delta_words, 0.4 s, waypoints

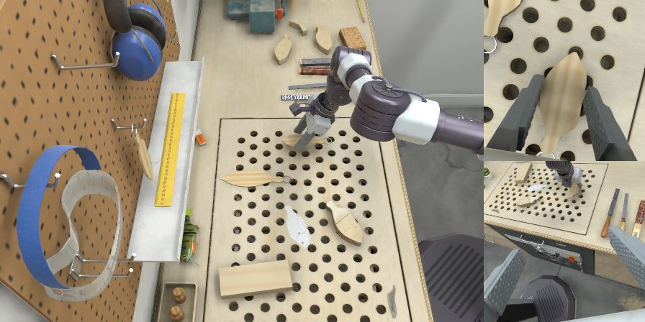R 556 713 1012, -70 61 -37, -45 2 89, 104. L 104 1042 848, -44 90 0, 2 1 100, 48. Camera 1086, -4 80 60, 100 5 0

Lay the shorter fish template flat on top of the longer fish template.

R left 1 near 1 tipaway 0 L left 121 up 16 near 83 tipaway 0 close 11
